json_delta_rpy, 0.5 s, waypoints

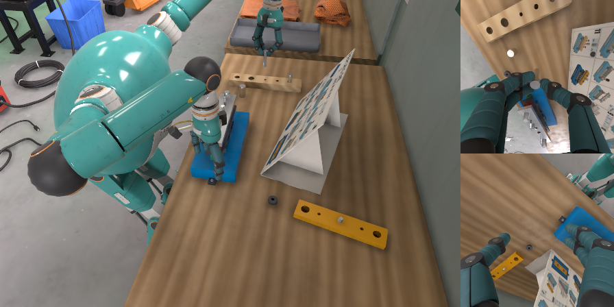R 380 -298 214, 0 0 -100, -61 79 0, 86, tips 0 -52 145, 12 51 147, -12 51 147. L 448 230 233, -4 -3 -100, 92 -39 -3, 7, tips 0 12 145, 12 -12 146, -12 -12 146. Base. Camera 546 -815 784, -15 69 -71, 98 21 -1

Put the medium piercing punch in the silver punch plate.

{"right": {"position": {"x": -0.3, "y": -0.2, "z": -0.2}, "grip": 0.69, "thumb": {"thumb_x": 0.0, "thumb_y": -0.2, "thumb_z": 0.0}, "index": {"index_x": 0.0, "index_y": 0.4, "index_z": 0.0}, "middle": {"middle_x": 0.0, "middle_y": 0.4, "middle_z": 0.0}}, "left": {"position": {"x": -61.5, "y": -188.6, "z": 2.4}, "rotation": {"roll": -0.5, "pitch": 0.3, "yaw": 9.3}, "grip": 0.00, "thumb": {"thumb_x": 0.0, "thumb_y": -7.6, "thumb_z": -3.2}, "index": {"index_x": 0.0, "index_y": 5.8, "index_z": -2.0}, "middle": {"middle_x": 0.0, "middle_y": 5.7, "middle_z": -2.1}}, "base": {"forward": 0.1, "left": 0.1, "turn_left": 0.0}}
